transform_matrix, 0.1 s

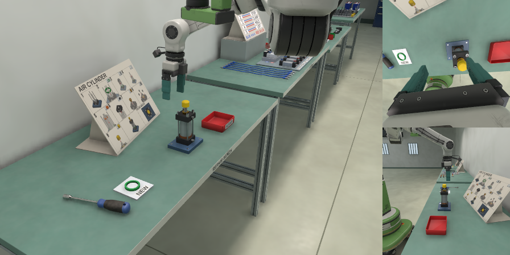R 847 -80 238, 0 7 -100, 33 -94 -6, 94. Base. Camera -52 676 684, 65 -61 -45, -68 -73 1
matrix: 0.944 0.331 0.002 0.847 0.330 -0.941 0.067 -0.080 0.024 -0.063 -0.998 0.238; gripper: 0.094
base: 0.000 0.000 0.000

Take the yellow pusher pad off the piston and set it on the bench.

matrix: 0.952 0.306 0.000 0.845 0.306 -0.952 0.020 -0.105 0.006 -0.020 -1.000 0.239
